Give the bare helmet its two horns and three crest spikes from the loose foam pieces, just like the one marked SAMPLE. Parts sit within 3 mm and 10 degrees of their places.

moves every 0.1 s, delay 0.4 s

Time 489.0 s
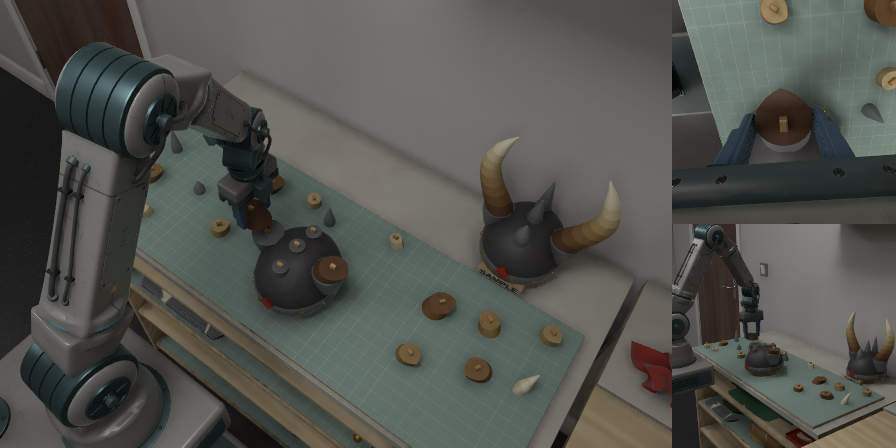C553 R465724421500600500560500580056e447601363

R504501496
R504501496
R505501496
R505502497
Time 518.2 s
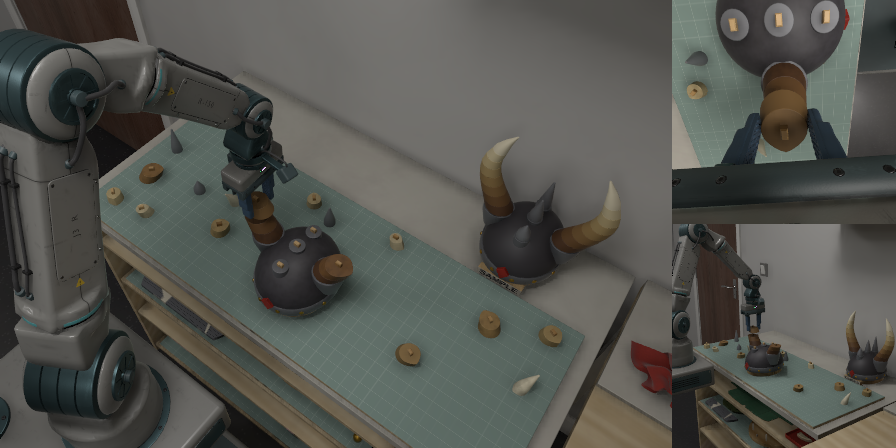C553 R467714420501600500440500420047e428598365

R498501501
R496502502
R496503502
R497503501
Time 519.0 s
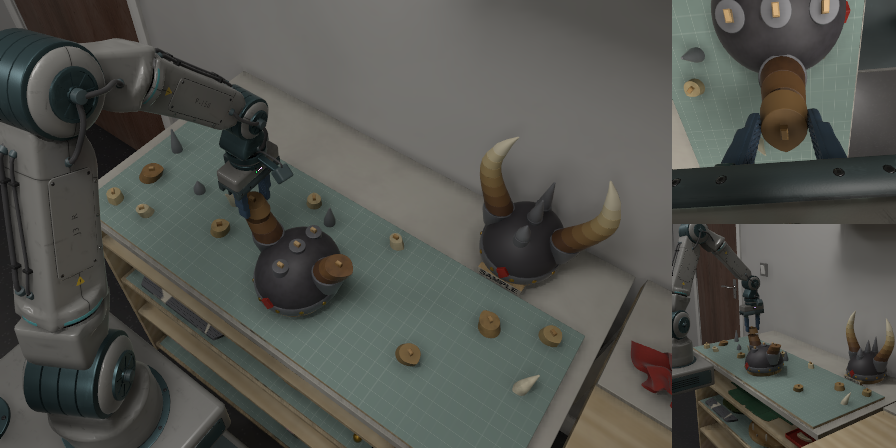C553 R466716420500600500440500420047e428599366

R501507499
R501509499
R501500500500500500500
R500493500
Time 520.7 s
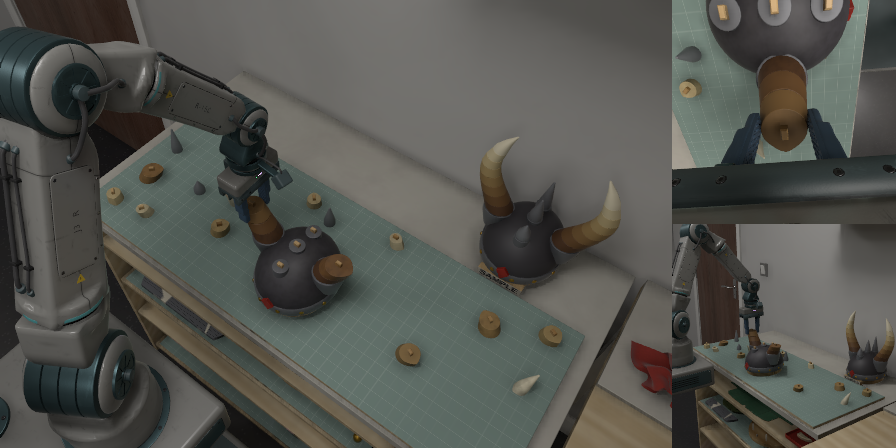C553 R466719420500600500441500420047e428600368

hold
hold
hold
hold
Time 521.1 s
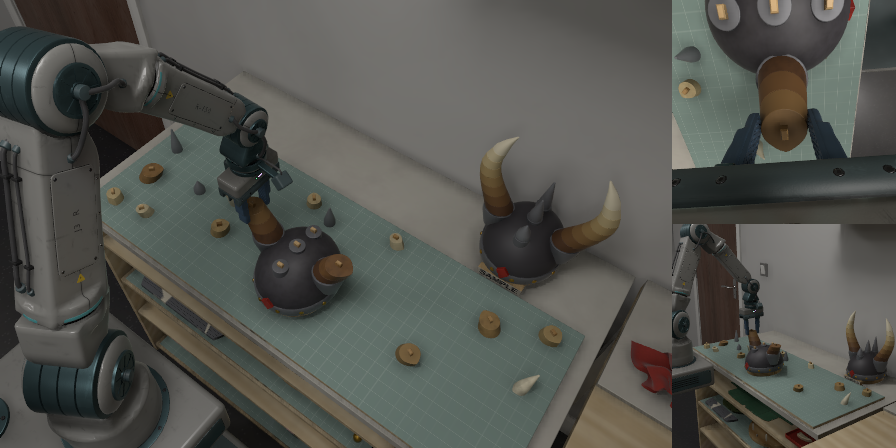C553 R466719420500600500441500420047e428600368

hold
R501501499500500500515
hold
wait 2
R499498501
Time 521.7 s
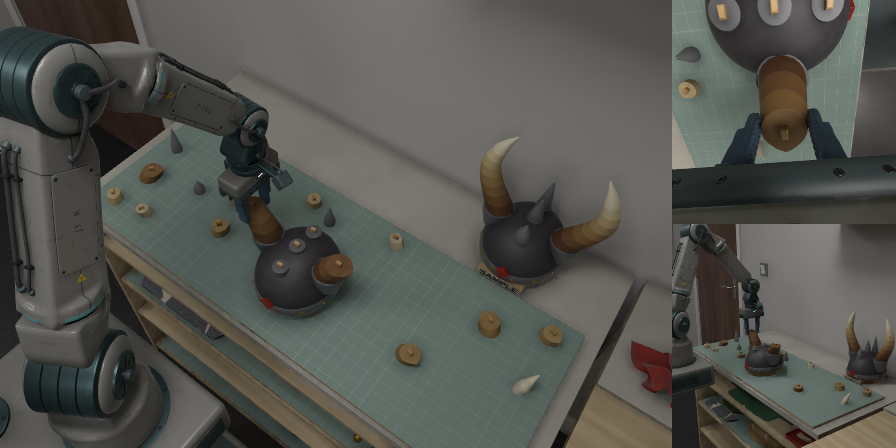C553 R466719420500600500441500420055e428600368

R495491504
R489483509
R477479518500497500500
R466481528500494500500
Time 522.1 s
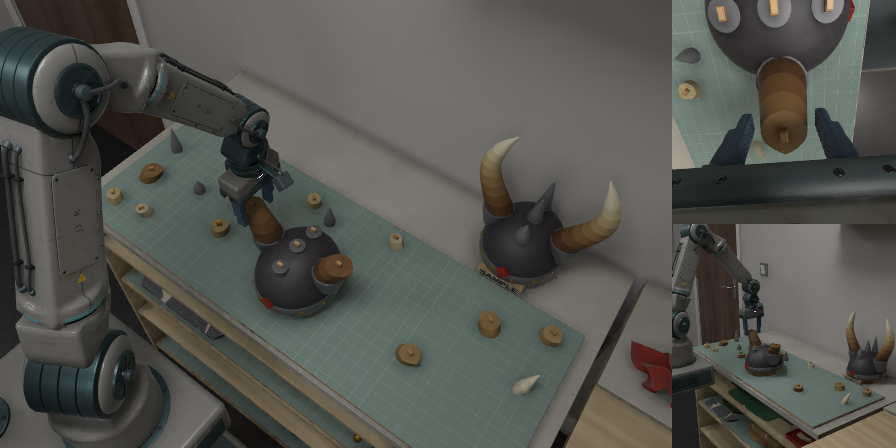C553 R466719420500600500441500420062e428600368

R458487535500490500500
R455493537499488500512
R454502537499487500500
R455509537500486500500
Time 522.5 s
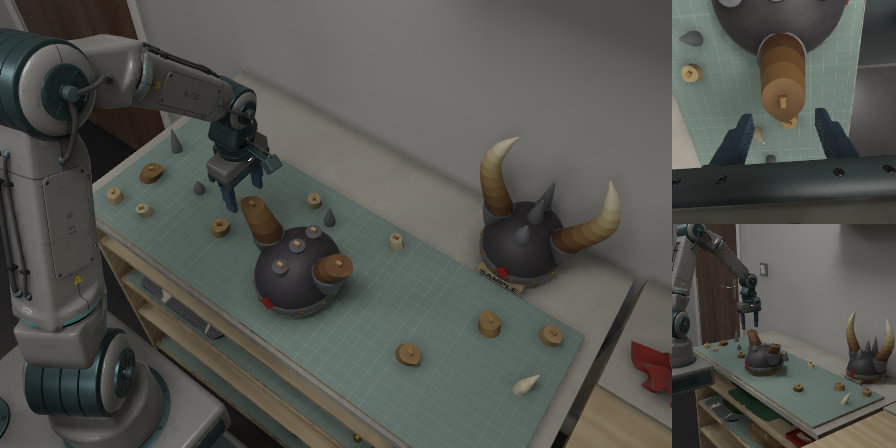C553 R457711427500600501444501417062e424598366

R457516535501486500500
R459521534501486501500
R460527533500486501500
R460530533500486500500
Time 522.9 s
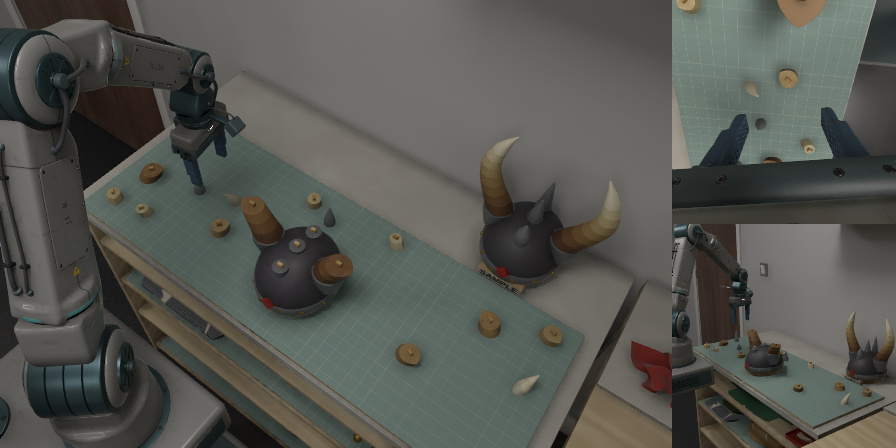C553 R436712444501600500463500407074e418602373

R460531532500486500500
R461531531501486500500
R463533531501486500500
R464534530501486500500
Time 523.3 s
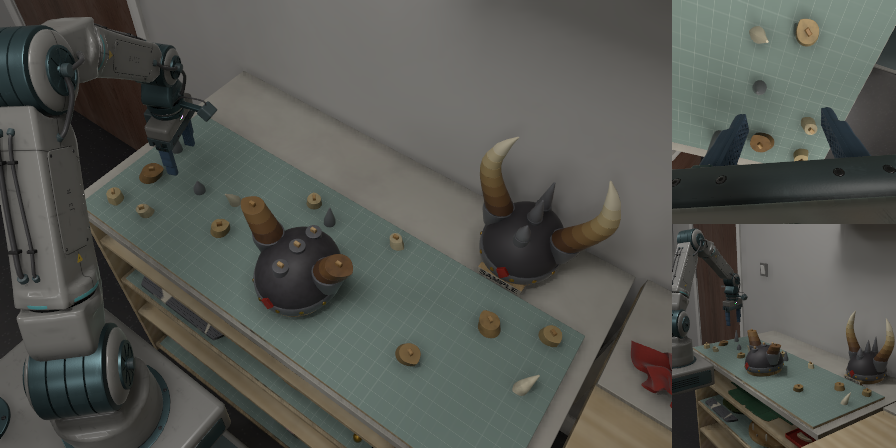C553 R421722456500600499479499402074e412611386

R468533527500486500500
R472531523500487501500
R481526516501489501500
R490521509501492500500
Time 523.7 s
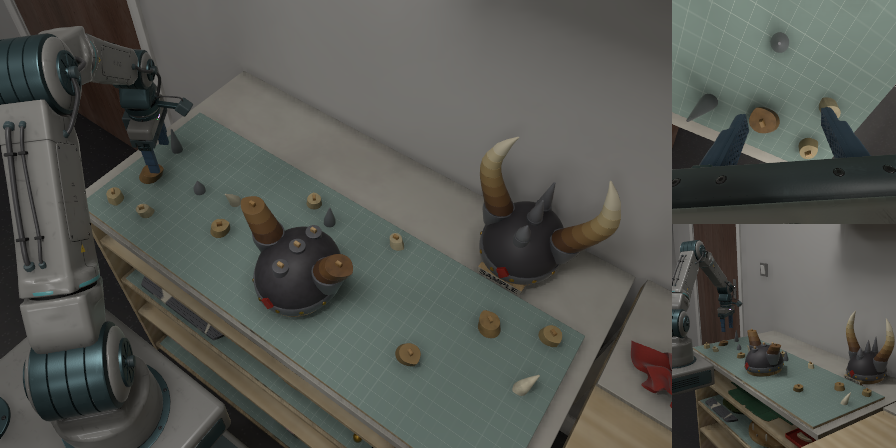C553 R405736469500600500500500400074e406624398

R496512504501495500500
hold
hold
hold
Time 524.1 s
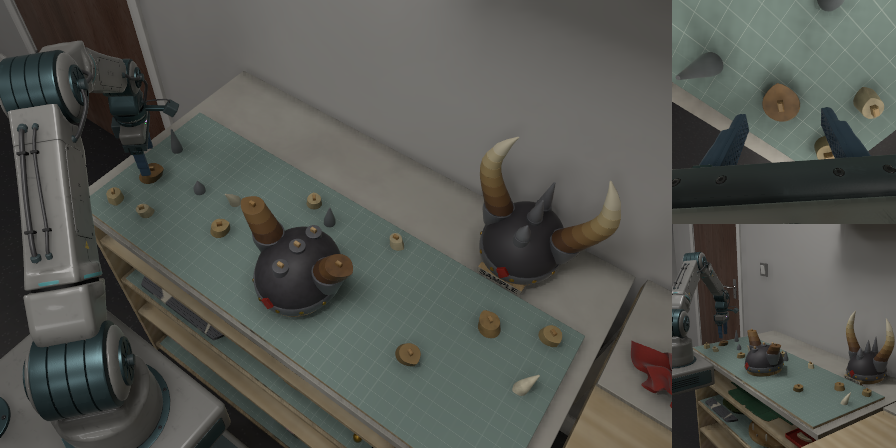C553 R397747476500600500516499401074e403636406

hold
R500511499
R500521499500500500488
R500523499
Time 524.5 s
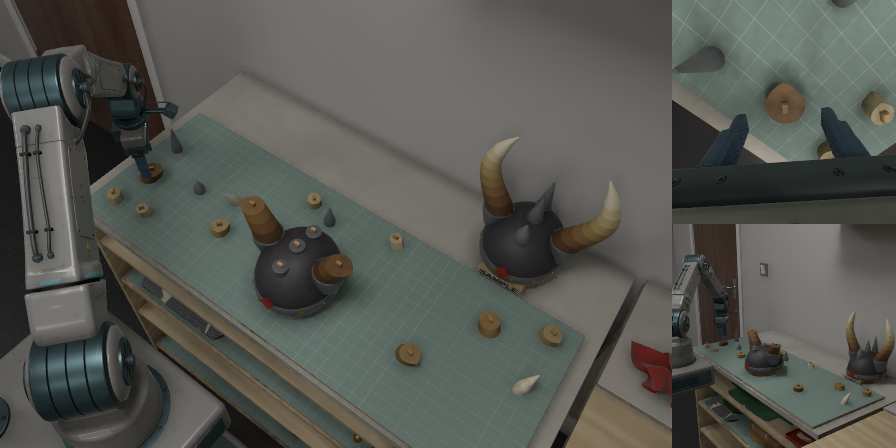C553 R396748476500600500517500402074e403636406

R500515500500500500494
R500508500
R500505500
hold
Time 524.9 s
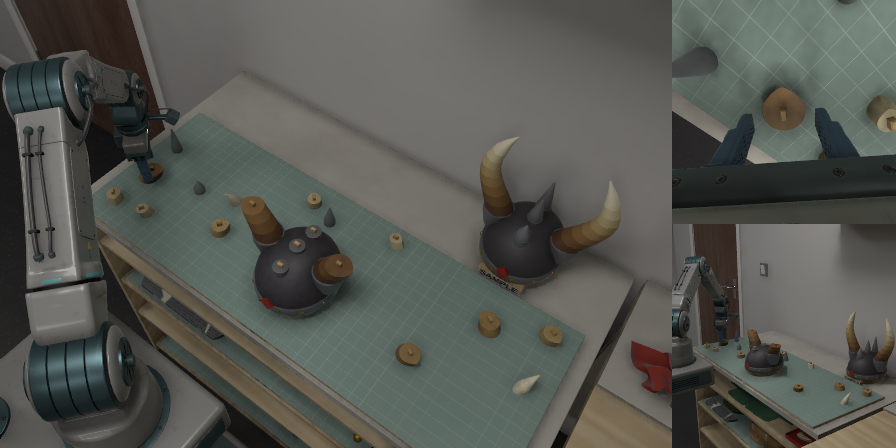C553 R396755476500600500517500402055e403640408

hold
R501500500500500500481
R501500500
hold
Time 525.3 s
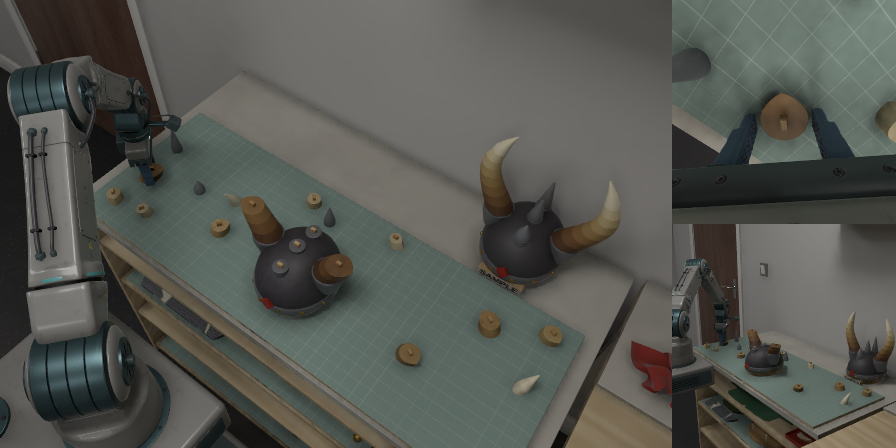C553 R396757476500600500517500402056e403642409

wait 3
R504490497
R509479493
R518469486500502500500
R526466479500505500500
